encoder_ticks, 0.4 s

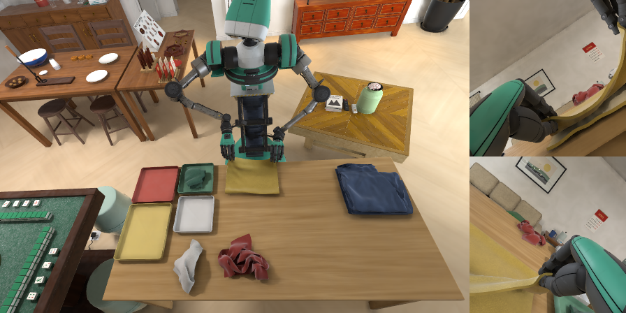R joints 75 54 -107 120 -16 -64 106, 520 -131 119, 56 4 -83, 83 6 56, 0, tips 13 38 125, 21 51 126, 4 49 127, -13 47 122, -27 49 109. L joints 42 42 -97 95 -75 -70 131, 491 95 41, 86 -18 -47, -46 10 -88, 0, tips 15 -35 125, 22 -51 126, 4 -49 126, -13 -47 122, -27 -49 109. Torso joints 288. Base. Camera 1280 -20 1108, -61 -8 -79, -1 100 -9
2906,2660,827,3411,1862,1318,3250,0,13,38,125,21,51,126,4,49,127,-13,47,122,-27,49,109,2531,2530,944,3129,1191,1251,3533,0,15,-35,125,22,-51,126,4,-49,126,-13,-47,122,-27,-49,109,288,0,0,2048

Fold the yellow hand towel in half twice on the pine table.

2907,2660,827,3411,1863,1318,3250,0,18,64,116,20,38,121,5,41,122,-13,47,122,-27,49,109,2523,2532,941,3129,1184,1244,3535,1,17,-61,115,20,-37,120,5,-42,122,-13,-47,122,-27,-49,109,288,0,0,2048
